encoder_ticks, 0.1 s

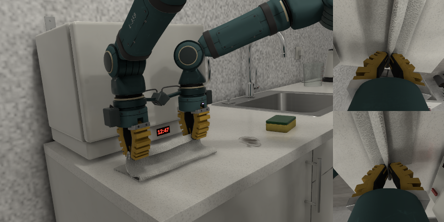R joints -25 78 8 44 -27 70 -49, 654 146 51, 0 0 -100, 100 -3 0, 2. L joints 20 52 13 70 -35 60 -84, 658 323 50, -1 -1 -100, -100 2 1, 2. Torso joints 157. Camera 170 618 244, 77 -61 -19, -63 -77 -7
1769,2939,2138,2547,1736,2843,1487,2,2274,2643,2197,2845,1649,2728,1088,2,157

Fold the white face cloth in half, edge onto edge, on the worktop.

1773,2975,2137,2501,1735,2849,1474,33,2274,2669,2192,2827,1640,2712,1083,33,157
